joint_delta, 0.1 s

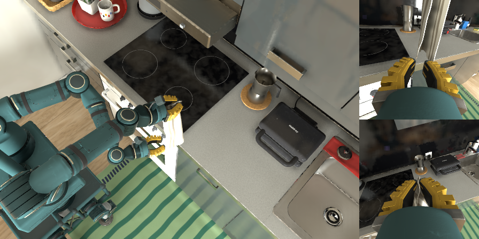R joints -23 -8 -26 117 69 -16 92, 557 -351 1285, 92 -20 -34, -21 -98 0, 1. L joints -10 93 53 100 4 -84 102, 508 -319 959, 90 -42 -14, -43 -90 -7, 18. Torso joints 99. Camera 170 -710 2226, 34 30 -89, 71 -71 3

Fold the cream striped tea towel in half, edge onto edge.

L500500500498500502500498
